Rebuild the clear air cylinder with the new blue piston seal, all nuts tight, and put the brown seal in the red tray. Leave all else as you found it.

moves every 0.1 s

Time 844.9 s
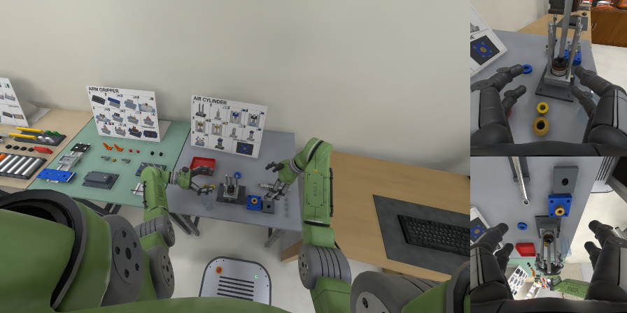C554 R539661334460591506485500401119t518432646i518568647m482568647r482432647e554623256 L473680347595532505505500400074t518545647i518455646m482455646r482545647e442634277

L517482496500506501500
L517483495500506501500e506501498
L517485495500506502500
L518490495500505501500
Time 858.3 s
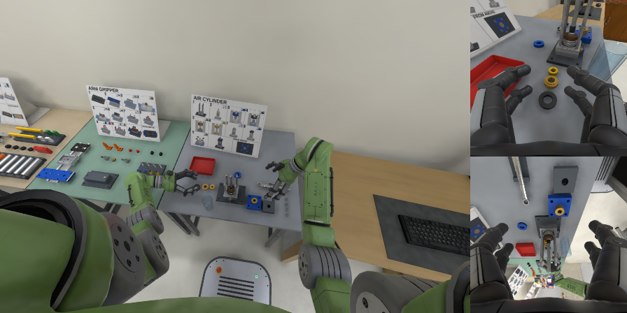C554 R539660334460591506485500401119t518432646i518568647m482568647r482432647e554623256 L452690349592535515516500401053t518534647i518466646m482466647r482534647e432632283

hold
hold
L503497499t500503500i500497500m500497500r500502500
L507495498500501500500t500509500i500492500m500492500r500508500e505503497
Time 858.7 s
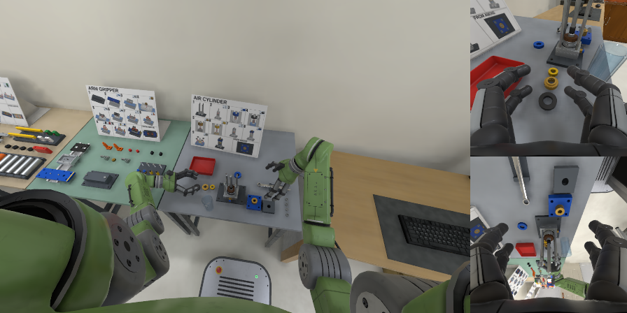C554 R539660333460592506485500401119t518432646i518568647m482568647r482432647e554623256 L452689349593535515516500401055t518535647i518465646m482465647r482535647e433632283

L514491497500503500500t500511500i500490500m500490500r500510500e508505495
L519488496500504500500t500508500i500492500m500492500
L522485496500505500500
L523485495500505499500
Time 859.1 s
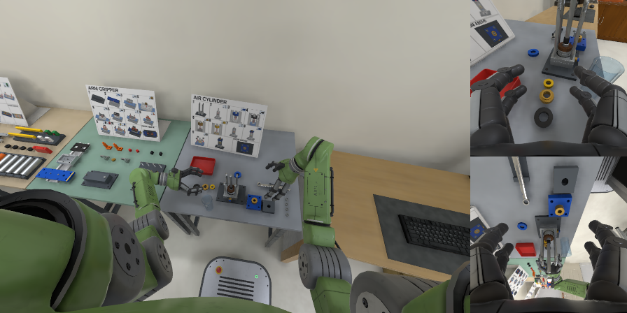C554 R539660333460591506485500401119t518432646i518568647m482568647r482432647e554623256 L459685348593535510511499401073t518545647i518456647m482456647r482544647e437633280

L523485495501505499500
L523484496501505499500
L523484496500505500500
L523484496500505500500r500501500
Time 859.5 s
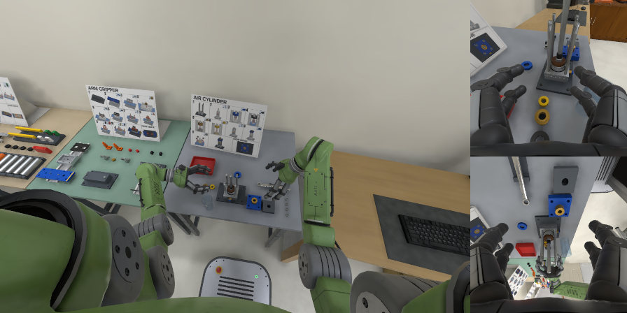C554 R539660334460591506485500401119t518432646i518568647m482568647r482432647e554623256 L468678347594535504504500400074t518545647i518456646m482455647r482544647e441633278

L524487495500505499500
L524491495500505499500
L524497495500505499500
L524504495500505499500
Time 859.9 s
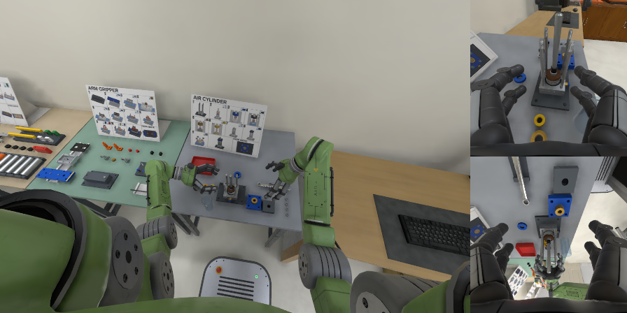C554 R539660334460591506485500401119t518432646i518568647m482568647r482432647e554623256 L479675345594535496496500400074t518545647i518456646m482455647r482545647e445633276

L525508495500506500500
L525510494500506500500
L525510494500505500500
L524510494500505500500
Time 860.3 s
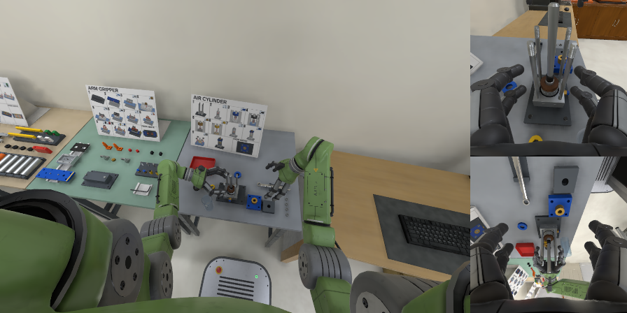C554 R539660333460591506485500401119t518432646i518568647m482568647r482432647e554623256 L490679342593535488488499401074t518545647i518456646m482455647r482545647e447634277

L522511495
L519513496500502500500
L513511497
L507507498
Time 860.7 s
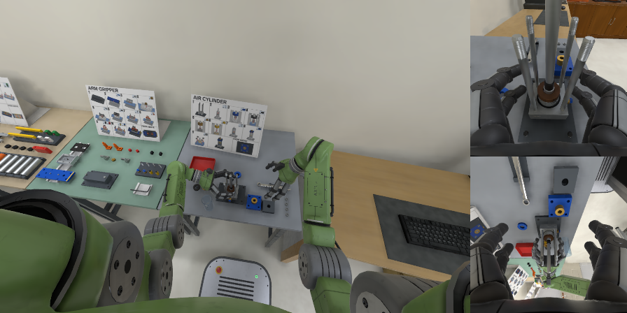C554 R539660333460591506485500401119t518432646i518568647m482568647r482432647e554623256 L496684341593535485485499401074t518545647i518456646m482455647r482545647e449635279

L503503498
hold
L500499499
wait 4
L499500499
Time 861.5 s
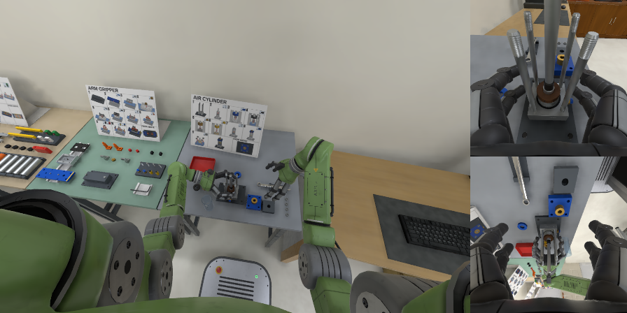C554 R539660333460591506485500401119t518432646i518568647m482568647r482432647e554623256 L497685341593535486485499401074t518545647i518456646m482455647r482545647e449635278

hold
hold
hold
Lm500511500r500488500
hold
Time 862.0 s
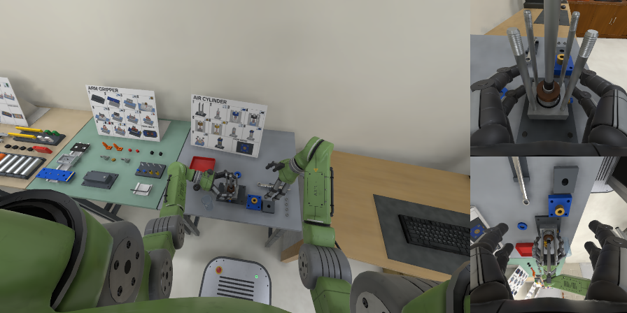C554 R539660333460591506485500401119t518432646i518568647m482568647r482432647e554623256 L497685341593535486485499401074t518545647i518456646m482460647r482540647e449635279

Lm500511500r500489500
Lm500510500r500490500
Lm500509500r500490500
Lm500508500
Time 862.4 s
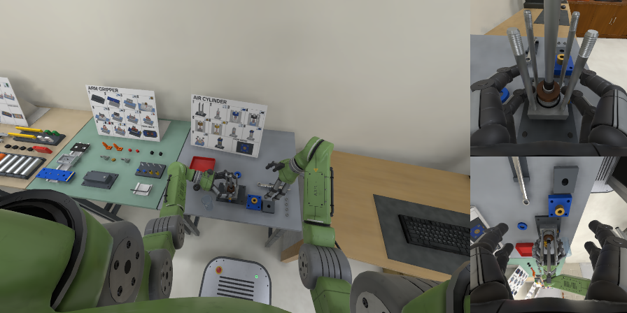C554 R539660333460591506485500401119t518432646i518568647m482568647r482432647e554623256 L497685341593535486485499401074t518545647i518456646m482471647r482529647e449635279

hold
Lm500503500r500497499
Lm500505499r500495498
Lm500507499r500493498
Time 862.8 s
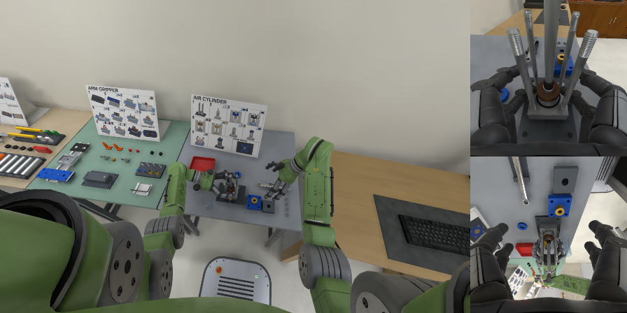C554 R539660333460591506485500401119t518432646i518568647m482568647r482432647e554623256 L497685341593535486485499401074t518545647i518456646m482474647r482526647e449635279

Lm500509498r500492498
Lm500510497r500491498
Lm500511497r500490498
L500498499r500489498
L500496499
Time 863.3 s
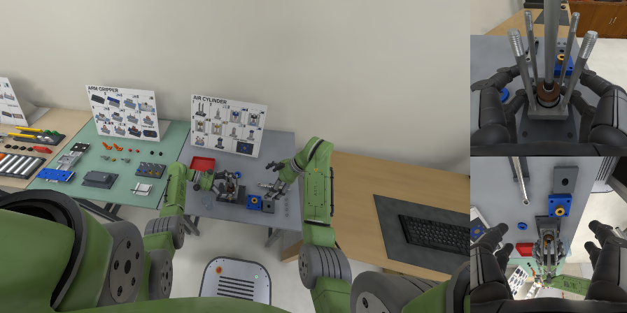C554 R539660333460591506485500401119t518432646i518568647m482568647r482432647e554623256 L497685341593535486485499401074t518545647i518456646m482475647r482526647e449635278

L500495499
L500495499
L501495499
L501495499
